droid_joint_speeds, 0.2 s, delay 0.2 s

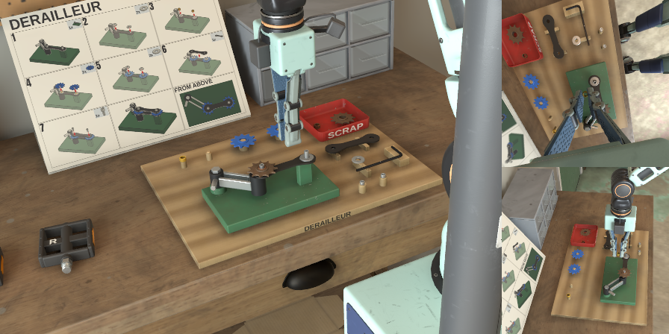R joints -9 18 -2 112 1 49 96, 465 53 1001, 1 0 -100, -100 0 -1, 12. Torso joints 374. Base. Camera -425 452 1555, 79 -29 -53, -40 -91 -9

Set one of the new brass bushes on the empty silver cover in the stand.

[0.01, -0.07, -0.01, 0.09, 0.00, -0.03, -0.02, 0.94, 0.000, 0.000, 0.000, 0.00]
